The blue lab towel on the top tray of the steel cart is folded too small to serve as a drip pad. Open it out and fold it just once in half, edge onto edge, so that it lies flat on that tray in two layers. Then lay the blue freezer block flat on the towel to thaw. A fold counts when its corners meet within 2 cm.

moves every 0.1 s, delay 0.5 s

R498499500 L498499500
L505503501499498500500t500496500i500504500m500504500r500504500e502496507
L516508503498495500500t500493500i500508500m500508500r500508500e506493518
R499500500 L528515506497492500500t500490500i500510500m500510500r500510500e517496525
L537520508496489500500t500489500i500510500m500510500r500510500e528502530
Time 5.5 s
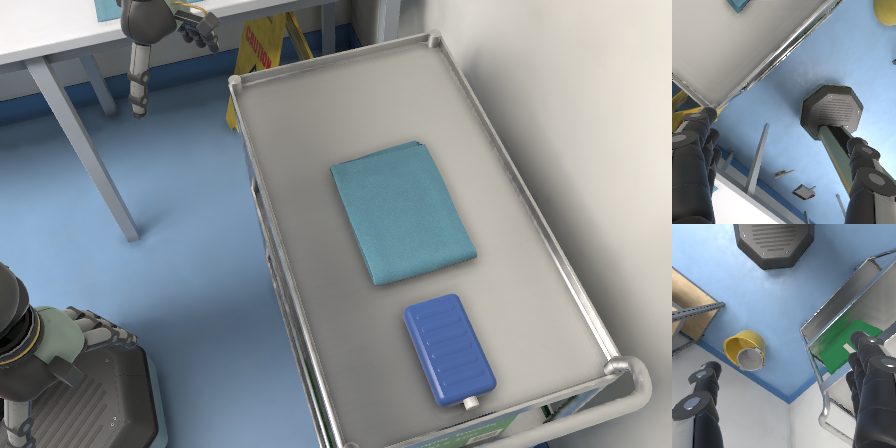C559 R428677302500600500546500589126t500425645i523574647m500574647r477574647e361596267 L441671415500600501455501411126t500576645i523426647m500426647r477426647e396592354

L543524509496487500500t500490500i500510500m500510500r500510500e533506535
L544524509496487500500t500492500i500511500m500511500r500511500
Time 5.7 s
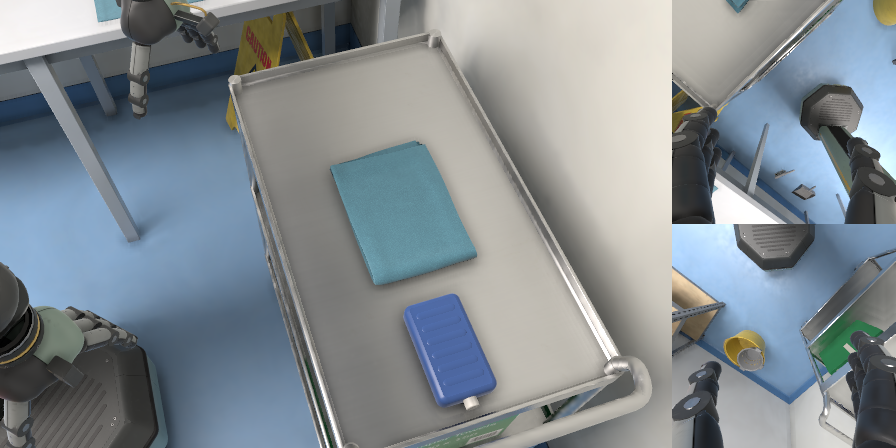C559 R428677302500600500546500589126t500425645i523574647m500574647r477574647e361596267 L441671415500600501455500411126t500576645i523426647m500426647r477426647e396592354

L544524508495487500500t500494500i500511500m500511500r500511500
L543524508495487499500t500494500i500511500m500511500r500511500
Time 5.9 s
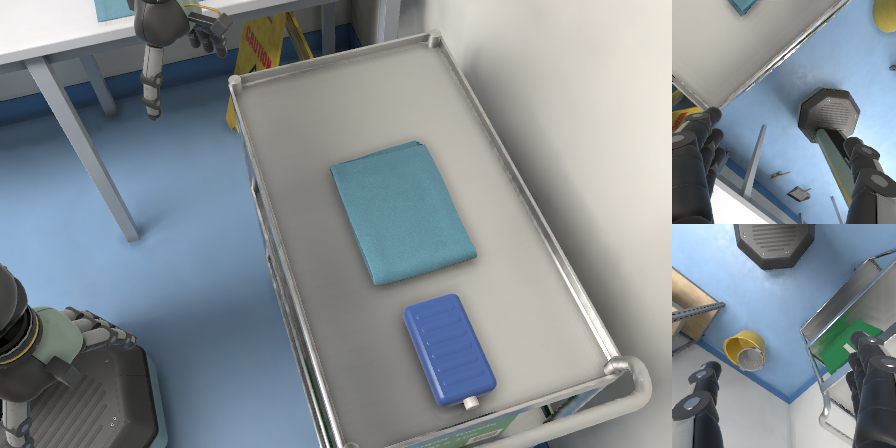C559 R428677302500600500546500589126t500425645i523574647m500574647r477574647e360596267 L446673416500600499459499409121t500571645i523432647m500432647r477432647e397590358

L542525509496487499500t500494500i500511500m500511500r500511500
R498499499 L542526509496487499500t500493499i500511500m500511500r500511500
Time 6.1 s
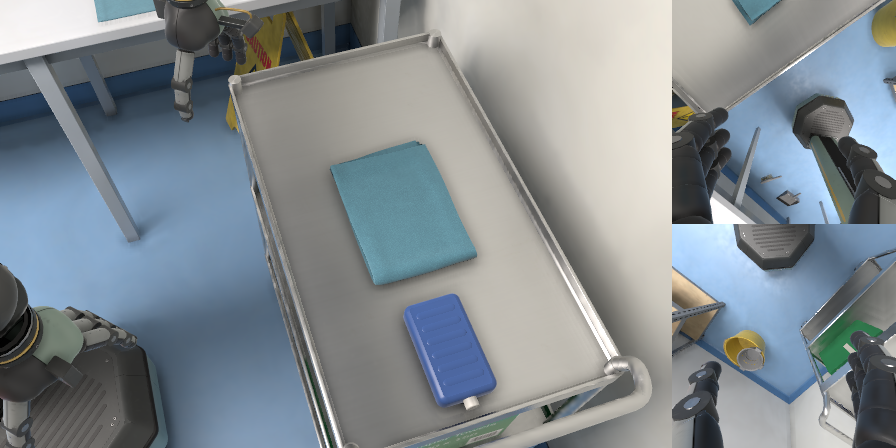C559 R428677302500600500546500589126t500425645i523574647m500574647r477574647e361596267 L455678418499600496468496405109t500565645i523438647m500438647r477438647e403590365

L542528509496487499500t500492499i500510500m500510500r500510500
L542528509496487499500t500491500i500505500m500505500r500505500
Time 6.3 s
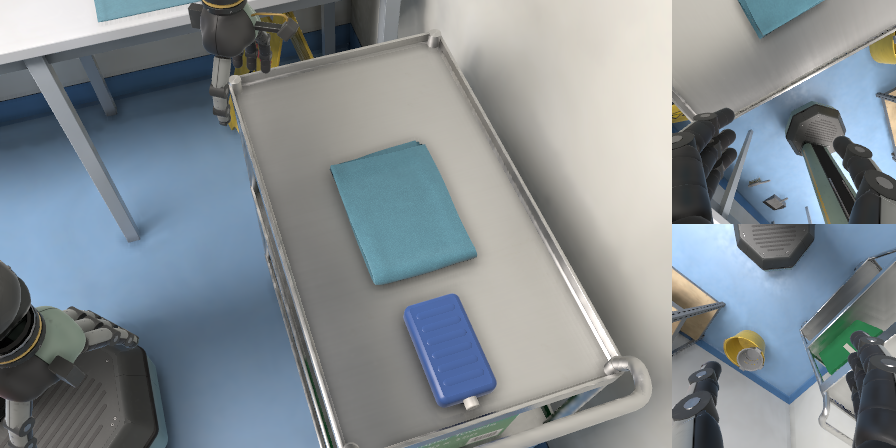C559 R428677302500600500546500589126t500425645i523574647m500574647r477574647e361596267 L466684420499600492477492403098t500560646i523444647m500444647r477444647e410592373

L541528509496487500500t500490500i500504500m500504500r500504500
L541528509496487500500t500490500
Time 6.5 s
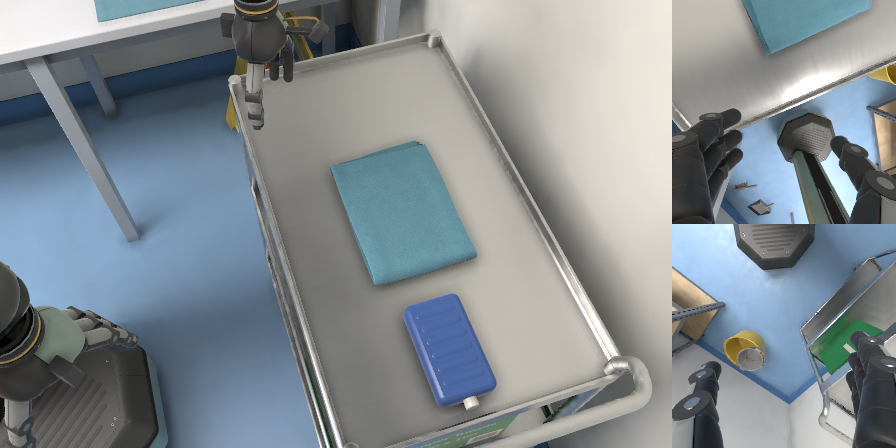C559 R428677302500600500546500589126t500425645i523574647m500574647r477574647e360596267 L476689421500599488487489402089t500557646i523451647m500451647r477451647e417595382

L540529509496488499500t500498500i500503500m500503500r500503500
L539528508496488499500t500490499i500507499m500507499r500507499
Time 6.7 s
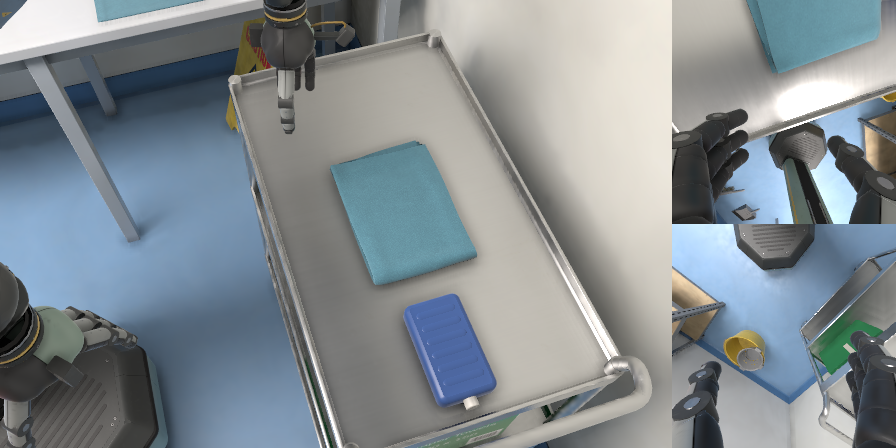C559 R428677302500600500546500589126t500425645i523574647m500574647r477574647e360596267 L486695423501599485497485401079t500554645i523457647m500457647r477457647e423599391

L533523507497490499500t500499500i500500499m500500499r500500499
L524516506498492499500t500497500i500500499m500500499r500500499
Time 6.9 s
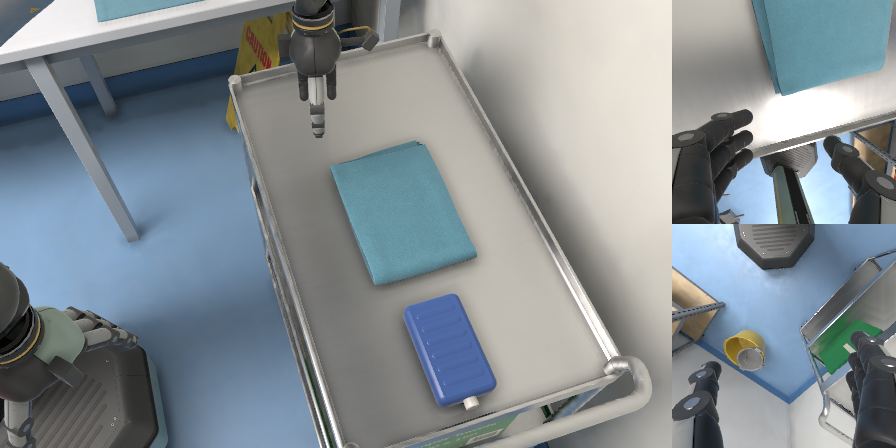C559 R428677302500600500546500589126t500425645i523574647m500574647r477574647e360596267 L495702425502598482506482402071t500549645i523460647m500460647r477460647e428606399

L513509504499495499500i500496500m500496500r500496500
hold
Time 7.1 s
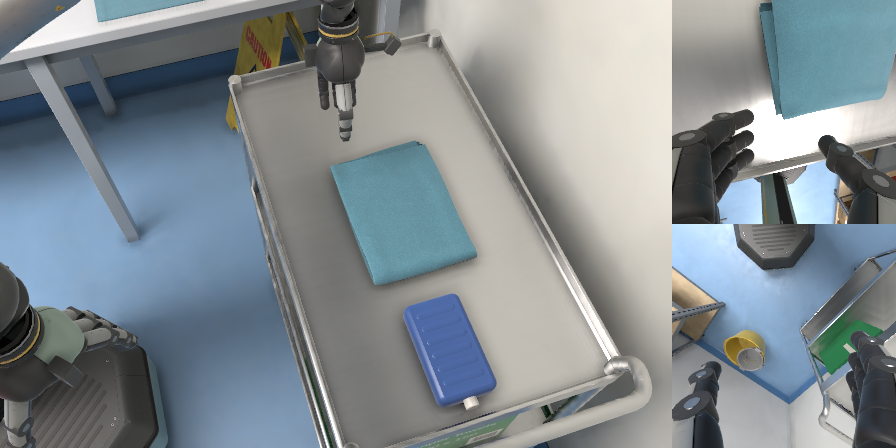C559 R428677302500600500546500589126t500425645i523574647m500574647r477574647e360596267 L505708427504598479516479403064t500544645i523462647m500462647r477462647e433613409

L499498499e502507500
L498498498500500499500e502506500
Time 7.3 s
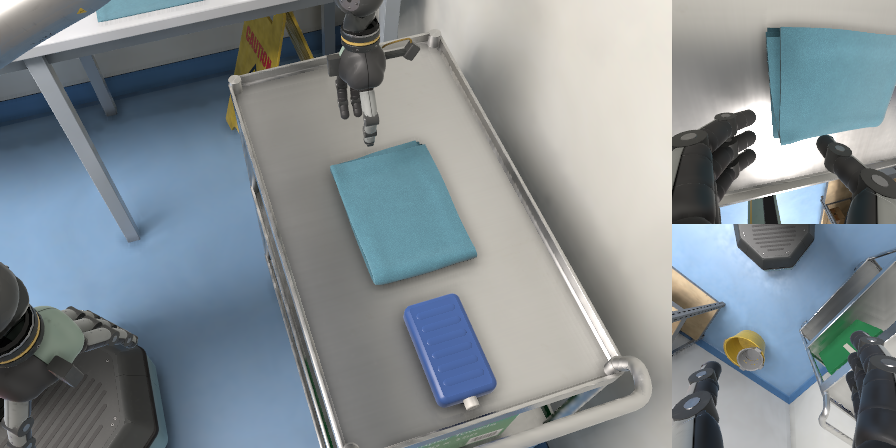C559 R428677302500600500546500589126t500425645i523574647m500574647r477574647e360596267 L514714428505597477524476406059t500541645i523465646m500465646r477465646e436623417

hold
hold
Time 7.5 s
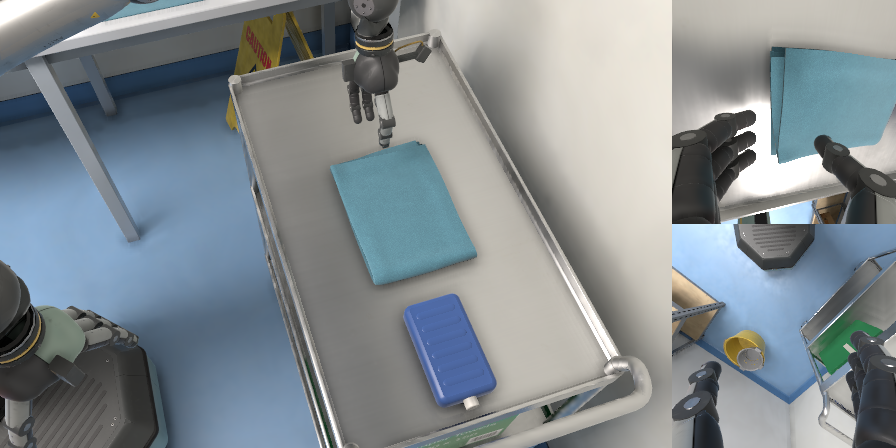C559 R428677302500600500546500589126t500425645i523574647m500574647r477574647e360596267 L519718429507597475529474408059t500541645i523464646m500464646r477464646e438631423

L498505496502500497500
L497513492504500493500
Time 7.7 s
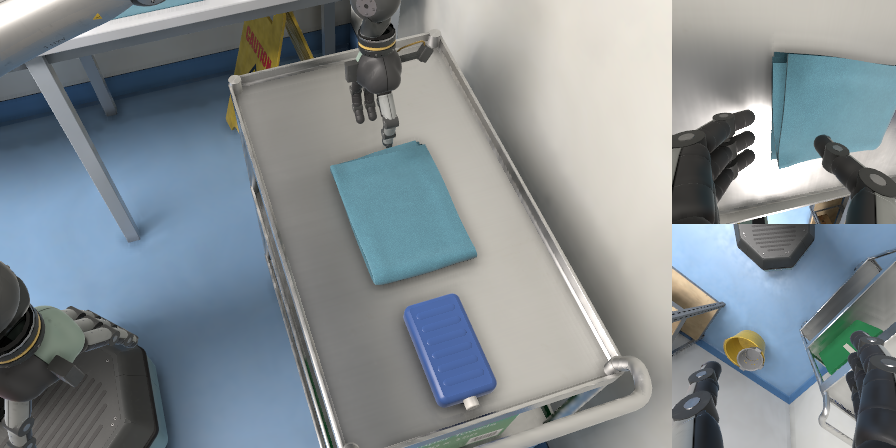C559 R428677302500600500546500589126t500425645i523574647m500574647r477574647e360596267 L519718430507597475529474408060t500540645i523462646m500462646r477462646e438634424

L497518490505500491500
L497520491505500492500
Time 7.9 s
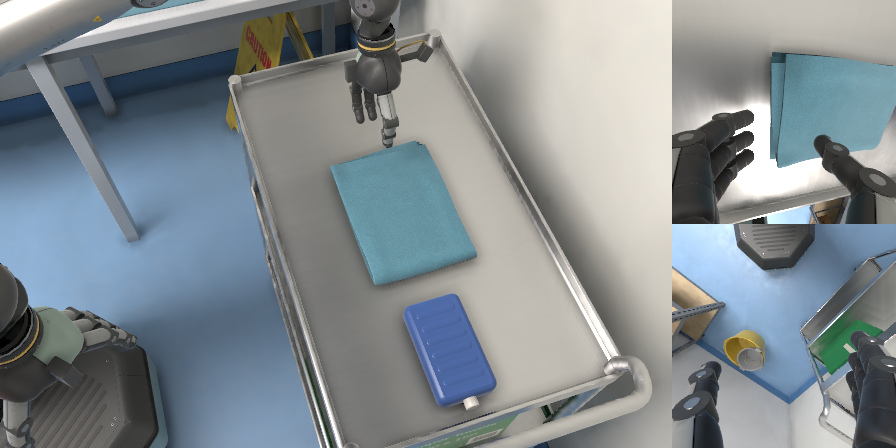C559 R428677302500600500546500589126t500425645i523574647m500574647r477574647e360596267 L519718429508597475529474408061t500540645i523462646m500462646r477462646e438634424

L498518495504500494500
L498514499e505510487
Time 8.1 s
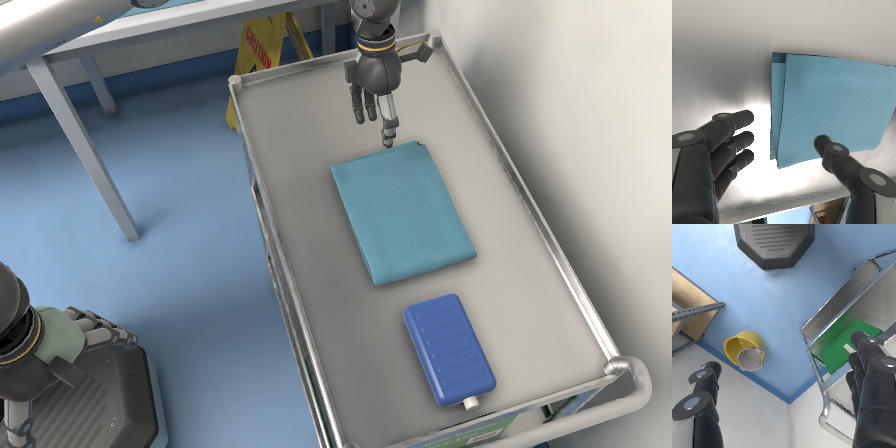C559 R428677302500600500546500589126t500425645i523574647m500574647r477574647e360596267 L520718430508597476529474408061t500540645i523462646m500462646r477462646e438634424

L498511501501500499500e505513494
L498509500e504512497
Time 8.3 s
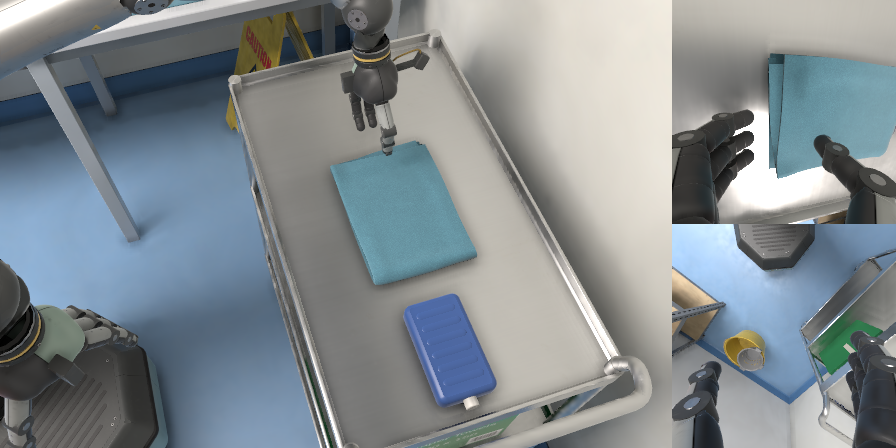C559 R428677302500600500546501589126t500425645i523574647m500574647r477574647e360596267 L520722428514597479528476407061t500540645i523462646m500462646r477462646e439631417

L498505499e503509499
hold
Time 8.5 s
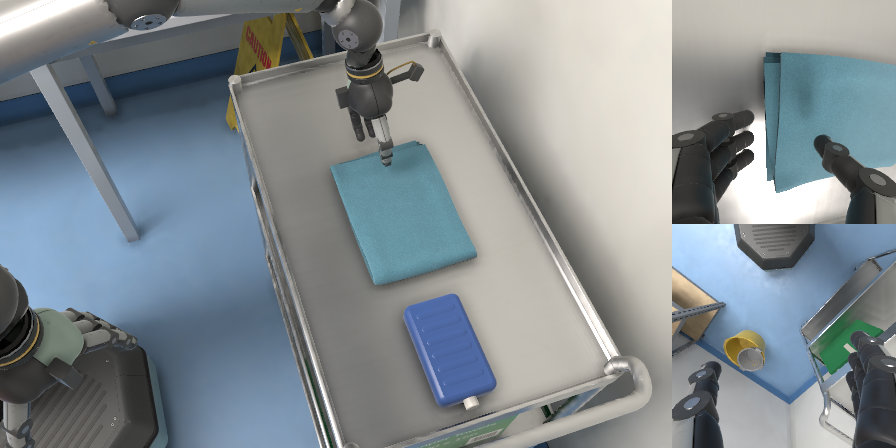C559 R428677302500600500546500589126t500425645i523574647m500574647r477574647e360596267 L519727426519596482526478406061t500540645i523462646m500462646r477462646e440630409

hold
hold
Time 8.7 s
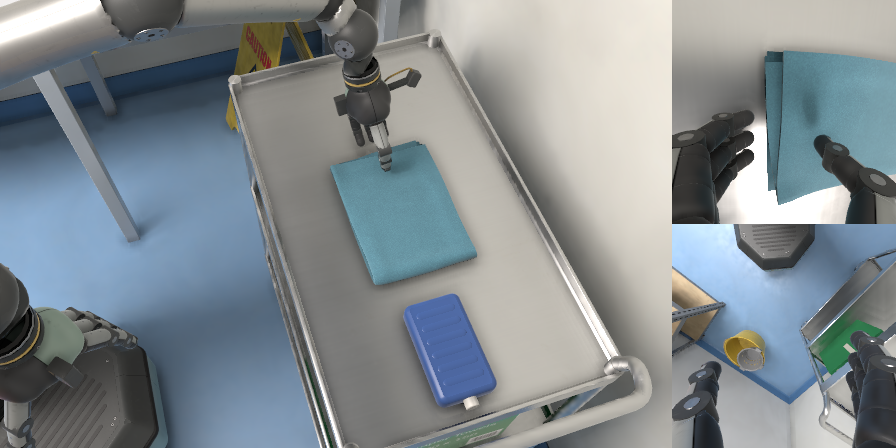C559 R428677302500600500546500589126t500425645i523574647m500574647r477574647e360596267 L519730426521596483526478406061t500540645i523462646m500462646r477462646e441631406

hold
hold
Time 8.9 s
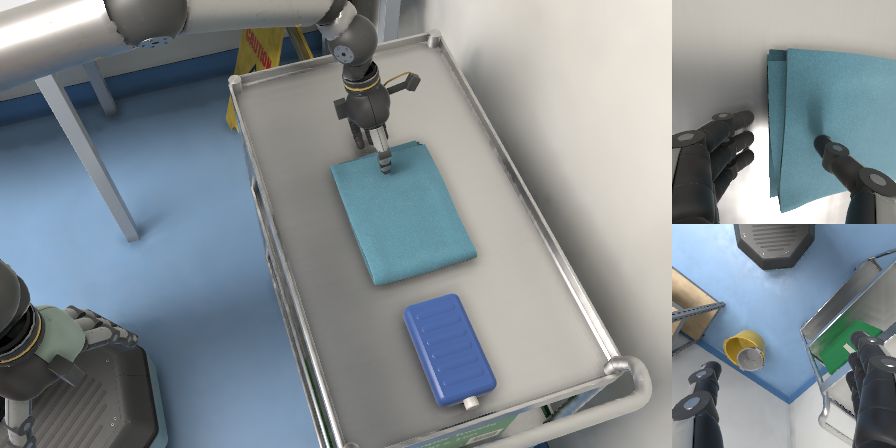C559 R428677302500600500546501589126t500425645i523574647m500574647r477574647e360596267 L519733426521596484526478406061t500540645i523462646m500462646r477462646e442633405

hold
L497497499
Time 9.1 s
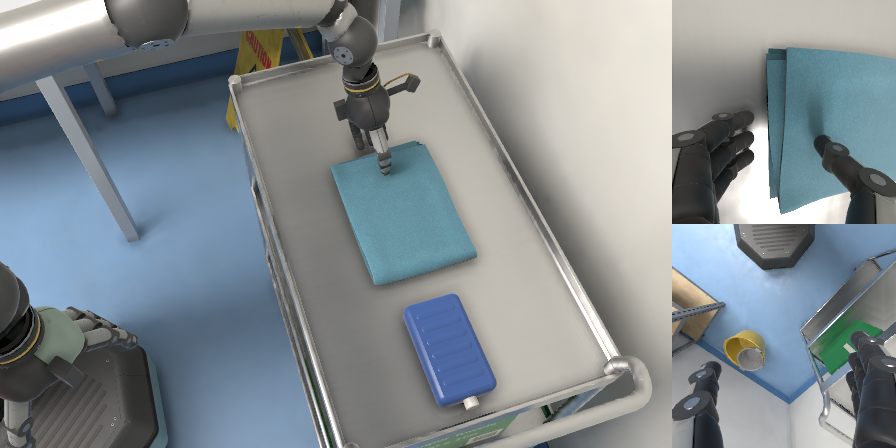C559 R428677302500600500546500589126t500425645i523574647m500574647r477574647e360596267 L519733426521596484526478406061t500540645i523462646m500462646r477462646e442634405

hold
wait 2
L499500499
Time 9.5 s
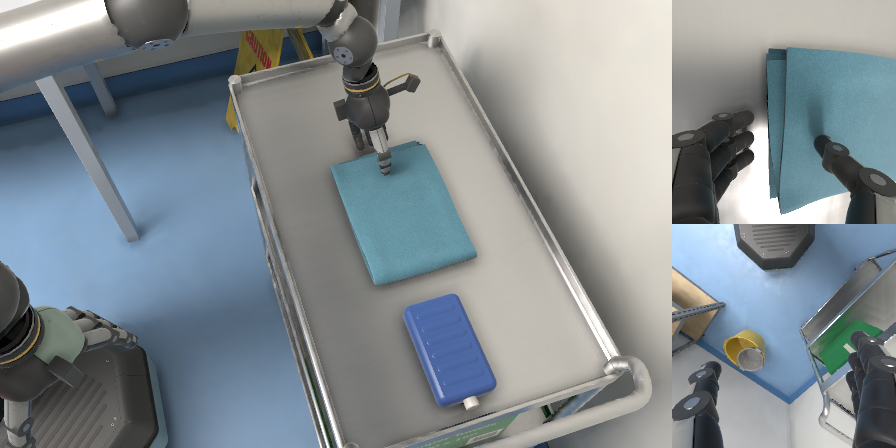C559 R428677302500600500546500589126t500425645i523574647m500574647r477574647e360596267 L519733426521596484526478406061t500540645i523462646m500462646r477462646e442634405

L498501499
hold
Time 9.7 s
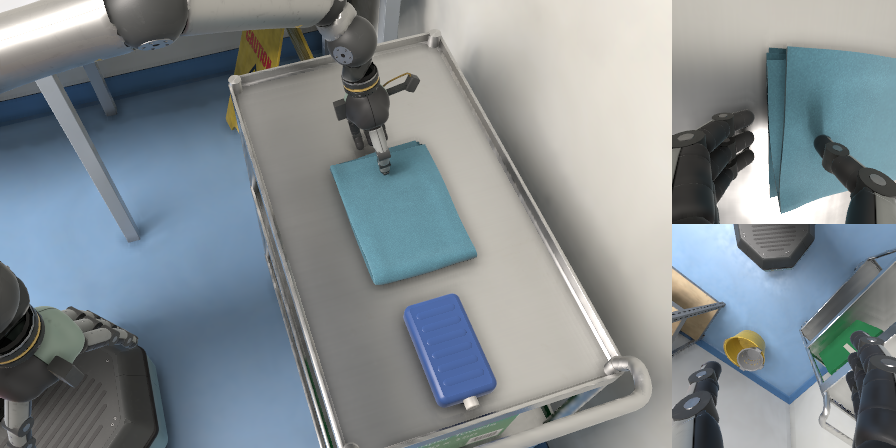C559 R428677302500600500546500589126t500425645i523574647m500574647r477574647e360596267 L519732426521596484526478406061t500540645i523462646m500462646r477462646e442633405

hold
hold
L499500500
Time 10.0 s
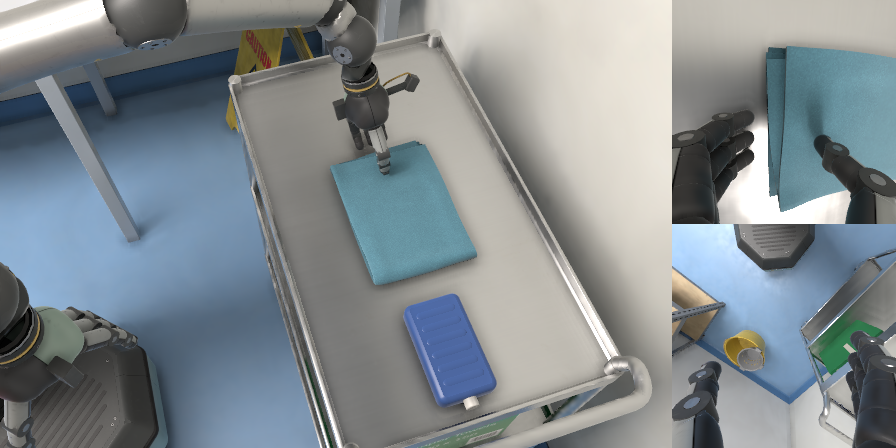C559 R428677302500600500546500589126t500425645i523574647m500574647r477574647e360596267 L519732426521596484526478406061t500540645i523462646m500462646r477462646e442633405

L499501500
hold
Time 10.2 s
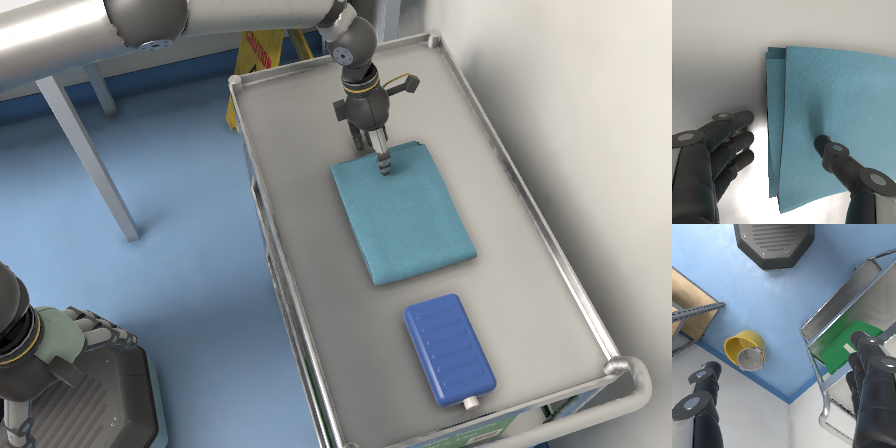C559 R428677302500600500546500589126t500425645i523574647m500574647r477574647e360596267 L519733426521596484526478406061t500540645i523462646m500462646r477462646e442634405

hold
L498500499
L498501499r500500501
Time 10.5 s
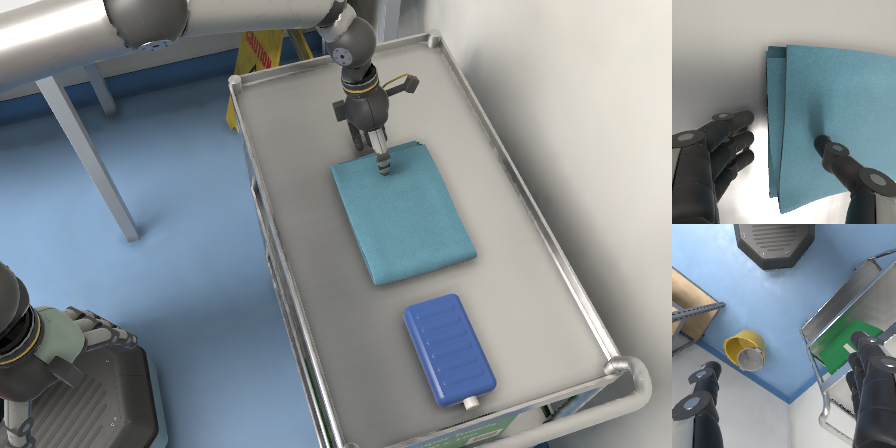C559 R428677302500600500546500589126t500425645i523574647m500574647r477574647e360596267 L519733426521596484526478406061t500540645i523462646m500462646r477462646e442634404

hold
hold
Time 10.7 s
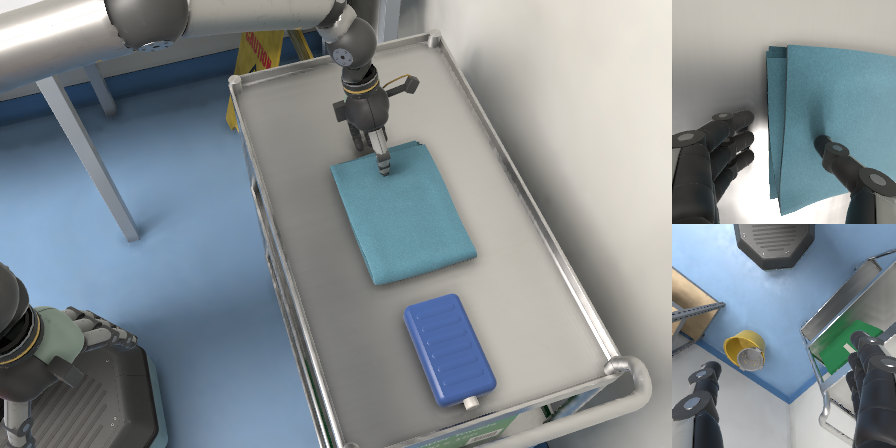C559 R428677302500600500546500589126t500425645i523574647m500574647r477574647e360596267 L519734426521596484526478406061t500540645i523462646m500462646r477462646e442634405

L500497497503500505500
L501493495506499511500
L503495493508499513500
L503500493508499513500
L501500496506500508500
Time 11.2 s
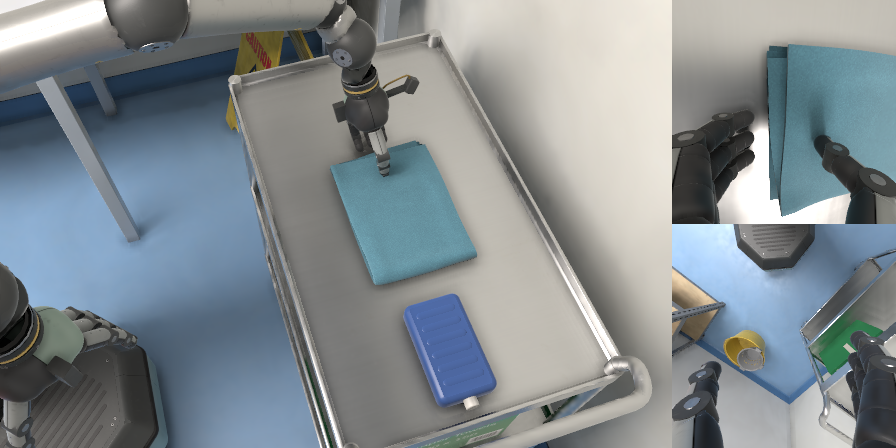C559 R428677302500600500546500589126t500425645i523574647m500574647r477574647e360596267 L519734426521596484526479406061t500540645i523462646m500462646r477462646e443634405

hold
hold
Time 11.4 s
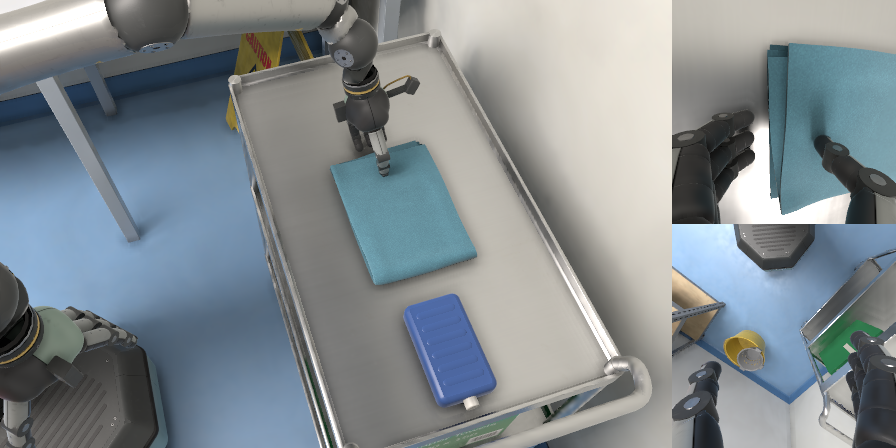C559 R428677302500600500546500589126t500425645i523574647m500574647r477574647e360596267 L519733426518597486526481405061t500540645i523462646m500462646r477462647e443635405

L498498499
hold
